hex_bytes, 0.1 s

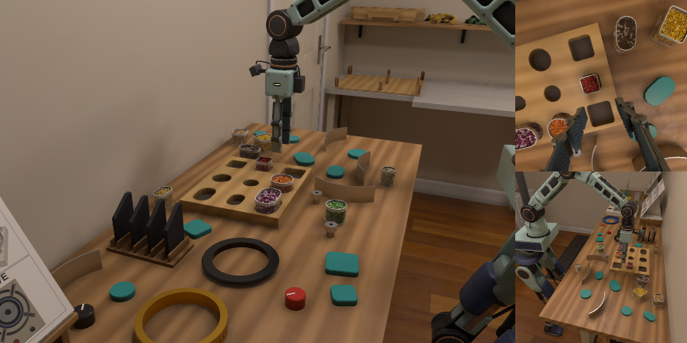R 61 388 1068, 0 100 0, 35 0 94, 54. Base. Camera 496, 0 41 91, 100 0 0

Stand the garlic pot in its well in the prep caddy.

6FF8337FA8008008009BD800800800
